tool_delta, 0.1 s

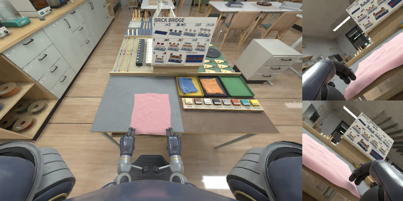R 108 647 188, 0 73 68, 0 -68 73, 63, tips 15 6 124, 23 84 126, 6 84 125, -10 41 66, -22 39 59. L -114 646 189, 0 73 68, 0 68 -73, 64, tips 15 -7 124, 24 -85 125, 6 -86 125, -10 -40 66, -21 -39 60. Base. Head 0 54. Camera 644, 0 81 58, 100 0 0

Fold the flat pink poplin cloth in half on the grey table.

R500513505500500500503t500500500i501502499m500502499r500500500l500500499 L500486505500500500501t500500500i500499500m500499500r500500500l499500500 B500500500
